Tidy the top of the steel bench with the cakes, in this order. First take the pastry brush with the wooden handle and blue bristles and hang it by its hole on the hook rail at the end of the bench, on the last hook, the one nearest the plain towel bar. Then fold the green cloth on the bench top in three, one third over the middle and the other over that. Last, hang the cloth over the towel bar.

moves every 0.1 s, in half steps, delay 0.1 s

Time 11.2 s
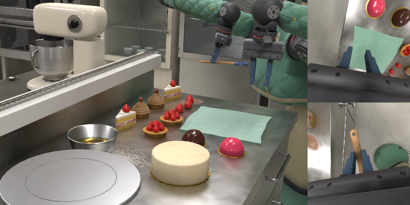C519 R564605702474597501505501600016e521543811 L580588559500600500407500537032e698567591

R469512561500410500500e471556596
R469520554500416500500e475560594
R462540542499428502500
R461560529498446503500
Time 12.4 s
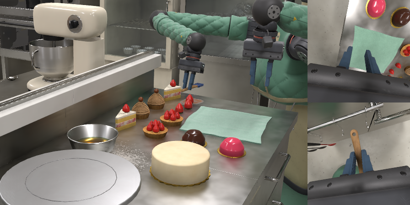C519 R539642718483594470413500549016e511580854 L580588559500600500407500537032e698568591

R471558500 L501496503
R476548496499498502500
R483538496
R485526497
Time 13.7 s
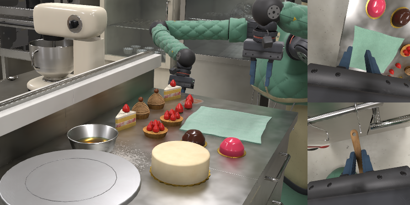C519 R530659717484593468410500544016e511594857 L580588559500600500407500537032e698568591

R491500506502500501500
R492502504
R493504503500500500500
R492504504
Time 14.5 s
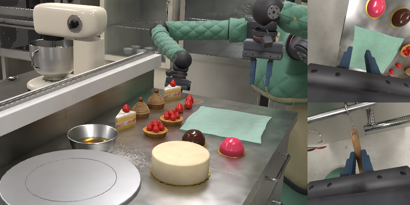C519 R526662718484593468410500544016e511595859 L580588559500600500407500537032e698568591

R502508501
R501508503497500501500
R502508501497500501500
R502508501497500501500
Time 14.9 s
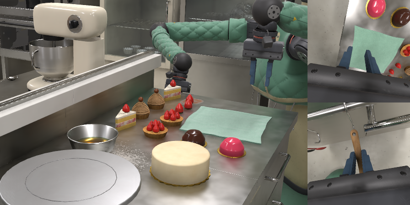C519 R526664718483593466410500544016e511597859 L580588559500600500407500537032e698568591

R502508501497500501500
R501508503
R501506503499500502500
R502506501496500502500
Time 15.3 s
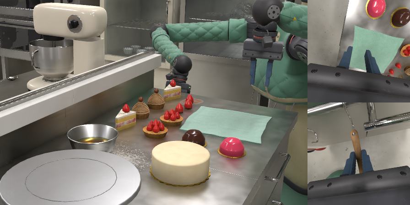C519 R526666718483592465410500544016e512599860 L580588559500600500407500537032e698568591

R502508501
R501496503500500500500
R502494504
hold
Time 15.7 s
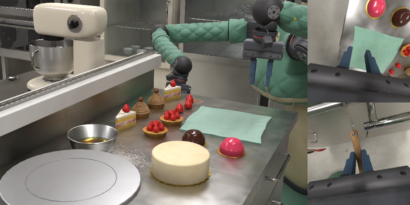C519 R526667717482591464410500544016e512600861 L580588559500600500407500537032e698568591

hold
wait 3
R502502501492500504500
R500506500482500509500
R498508499475500512500
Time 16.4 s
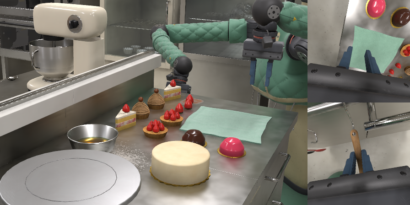C519 R526668717481590462410500544016e512601861 L580588559500600500407500537032e698568591

R498510499472500513500
R499512497471500514500
R498512496468500515500
R497512493467500516500
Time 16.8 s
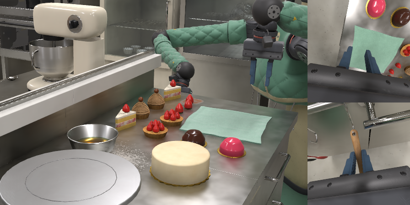C519 R525670717473579445410500544016e515611869 L580588559500600500407500537032e698568591

R497512493466500518500
R497512493464500517500
R496510492464500517500
R495510489463500519500
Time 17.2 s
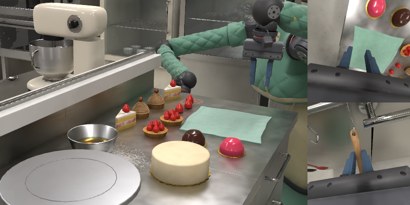C519 R525673715465559427410500544016e521628878 L580588559500600500407500537032e698568591

R495510487463500519500
R493510488463500519500
R493508488463500519500
R493508486464500517500
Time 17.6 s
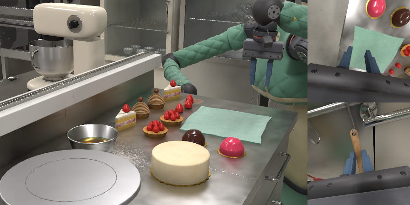C519 R523676712459533415410500544016e532650883 L580588559500600500407500537032e698568591

R493506486464500517500e584620494
R493504486466500515500e585614485
R493504486466502515500e587610474
R491502484468502515500e594608465
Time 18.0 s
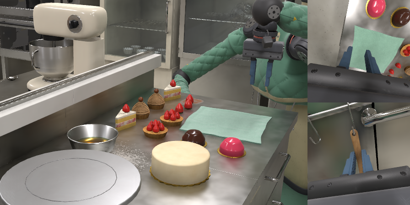C519 R522678708457505410410500543016e549674884 L580588559500600500407500537032e698568591

R493500486471500514500e604608457
R493500488476500510500e596592454
R494502491480502508500e581574456
R494498494486502507500e557552462
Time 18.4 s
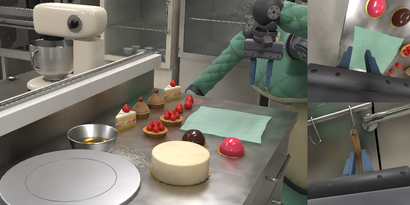C519 R520679705458482411410500543016e569695877 L580588559500600500407500537032e698568591

Re531528475
R502496501
hold
R502498501499500502500
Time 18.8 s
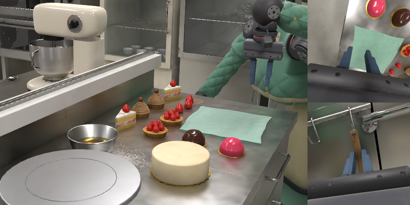C519 R519679704458475413410500544016e578702872 L580588559500600500407500537032e698567591

hold
hold
hold
R501496503500500500516
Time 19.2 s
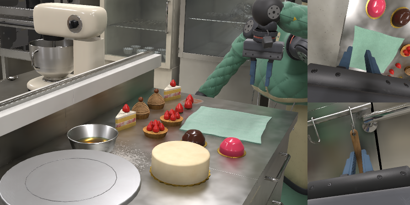C519 R519679704458475413410500544016e578702872 L580588559500600500407500537032e698568591

hold
hold
hold
hold
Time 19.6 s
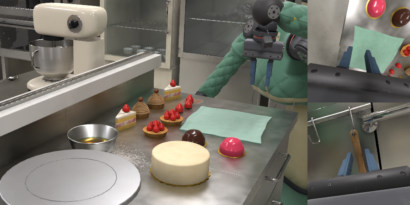C519 R519679704458475413410500544032e578702872 L580588559500600500407500537032e698568591

hold
R509496516
R516496533
R526494551501500498500
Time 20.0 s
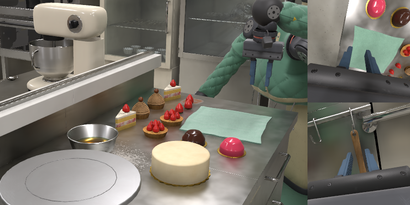C519 R520679706458475413410500544032e578701874 L580588559500600500407500537032e698568591

R533488558505500496500e503480560
R524482540511500495500
R510476514514500493500e421434531
R506478502518500491500e407424519
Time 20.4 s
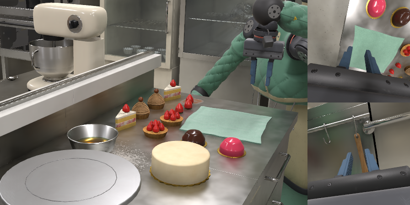C519 R525676715457481412410500544032e577696886 L581588559500600500407500537032e698568591

R506480502518500491500e411420514 L502498501
R508480503517498492500e420426508
R508478503518498491500e427430504
R506474502522500488500e426422496 L502494504
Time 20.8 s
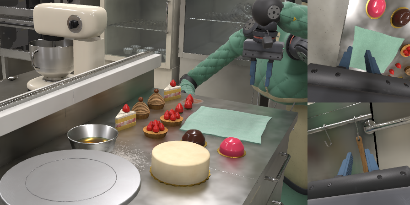C519 R527673715456496410410500544032e559680890 L580588559500600500407500537032e698568591

R507464497528500487500e414406485
R507464497533500484500e415406479 L501498503
R507462497534500482500e424412470
R509456497538500480500e430416460
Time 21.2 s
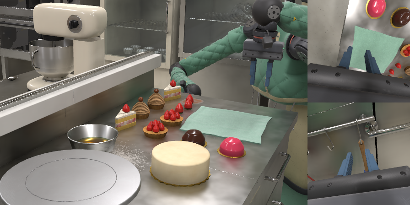C519 R528666715457520412410500544032e542662889 L580589559500600500407500537032e698568591

R512450496543498479500e433418450 L502494504
R514450497543498479500e431404441
R513448499545500477500e428388435
R513446499547500476500
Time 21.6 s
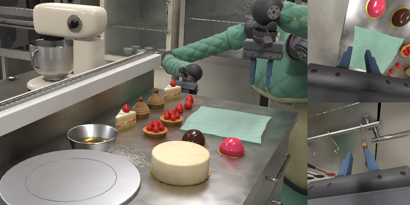C519 R530656714463553424410500544032e528643880 L580588559500600500407500537032e698568591

R514440500551500474500
R520430499555500472500
R533422486552500473500
R550420469545500477500
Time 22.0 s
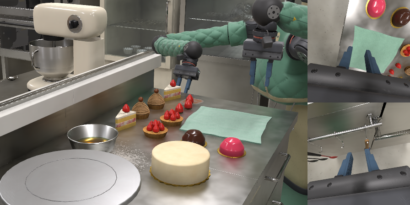C519 R534643713476584451410500544032e514616863 L580588559500600500407500537032e698568591

R567430447526500486500
R576448431504498498500
R579460426491498503500
R581462422484498506500
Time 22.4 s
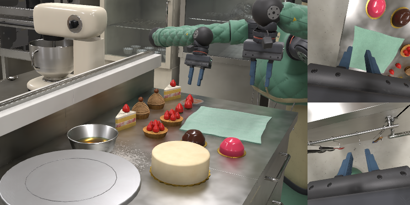C519 R548630700483591463410500543032e510601838 L580589559500600500407500537032e698568591

R583464421483498508500
R583466421483498508500
R584464419483498508500
R581464422483498508500e522502399
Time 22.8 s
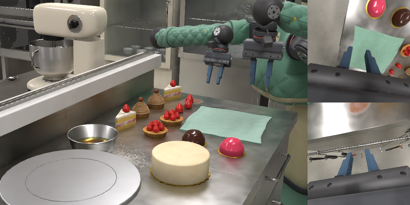C519 R566622682478585452409500541032e512598816 L580588559500600500407500537032e698568591

R581464422483496508500e525500399
R579466423483496508500
R579468418484498506500
R572466418484498506500 L501492503
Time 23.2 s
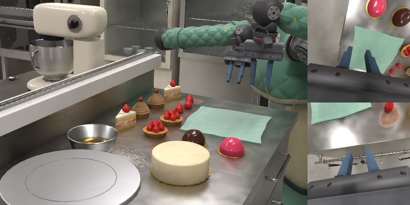C519 R584615664475577442408500539032e517595794 L580589559500600500407500537032e698569591

R561478413487498505500 L502510504
R547486406491498503500e546504410 L501526506
R528496401493498503500e544512421 L499546504
R514504401 L499562504
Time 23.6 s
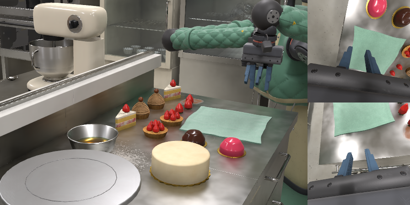C519 R596611644473572436408500538032e527592773 L580593559500600500407500537032e698569591

R505510400497500501500 L501570503
R502510400 L501568506e499514497
R502512400 L501568506
R502512405 L501564506
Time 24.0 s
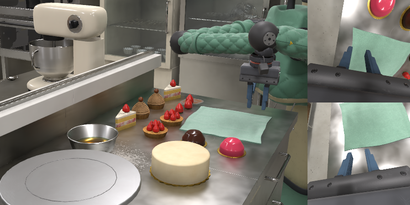C519 R598614621473571435408500538032e536592758 L580609559500600500407500537032e701574590

R502522419e548522443 L501560506
R501532438e542530456 L501550503
R498534467 L501540503e492506497
R497528493 L499526504e489502498
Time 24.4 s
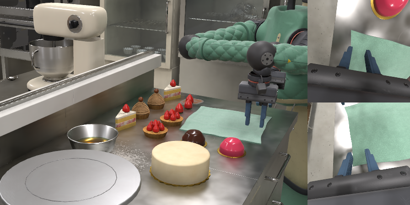C519 R598620604473571435408500538032e546595747 L580622559500600500407500537032e702578590

R499522504 L502518504
hold
L503496502
hold
